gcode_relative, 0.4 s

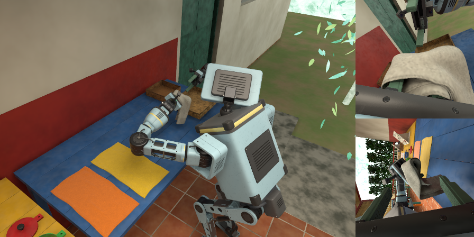R 560 -135 277, -7 96 -27, 37 -23 -90, 94. L 545 -21 240, 44 -88 -17, -71 -22 -67, 31. Base. Camera -439 1012 1090, 56 -59 -59, -70 -71 5

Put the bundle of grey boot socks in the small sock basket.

T1 G91 G1 X1.4 Y8.5 Z-8.8 A2.0 B0.2 C0.6 S99.0
T2 G91 G1 X0.8 Y-0.4 Z2.8 A-20.5 B43.3 C-3.0 S31.3
